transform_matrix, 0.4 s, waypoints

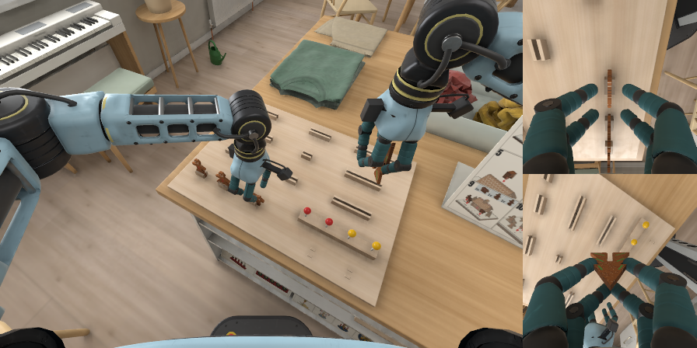R 398 -201 241, 0 0 -100, -100 0 0, 29, tips 19 -22 130, 19 23 131, -19 7 131, -19 -4 131. L 433 22 82, 0 1 -100, -86 51 0, 28, tips 19 22 131, 19 -22 131, -19 -22 131, -19 22 131. Base. Head 0 55. Camera 126 -1 580, 57 0 -82, 0 -100 0
right matrix: -0.002 -1.000 0.002 0.398 -1.000 0.002 -0.003 -0.201 0.003 -0.002 -1.000 0.241; gripper: 0.029; thumb: 0.019 -0.022 0.130; index: 0.019 0.023 0.131; middle: -0.019 0.007 0.131; ring: -0.019 -0.004 0.131
left matrix: -0.510 -0.860 -0.001 0.433 -0.860 0.510 0.005 0.022 -0.004 0.003 -1.000 0.082; gripper: 0.028; thumb: 0.019 0.022 0.131; index: 0.019 -0.022 0.131; middle: -0.019 -0.022 0.131; ring: -0.019 0.022 0.131
base: 0.000 0.000 0.000
head: 0.001 0.961

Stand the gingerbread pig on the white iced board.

right matrix: -0.002 -1.000 0.002 0.398 -1.000 0.002 -0.003 -0.200 0.003 -0.002 -1.000 0.241; gripper: 0.014; thumb: 0.019 -0.015 0.129; index: 0.019 0.011 0.128; middle: -0.019 -0.006 0.125; ring: -0.019 0.010 0.125
left matrix: -0.510 -0.860 -0.001 0.434 -0.860 0.510 0.005 0.023 -0.004 0.003 -1.000 0.060; gripper: 0.019; thumb: 0.019 0.018 0.131; index: 0.019 -0.017 0.131; middle: -0.019 -0.017 0.131; ring: -0.019 0.017 0.131
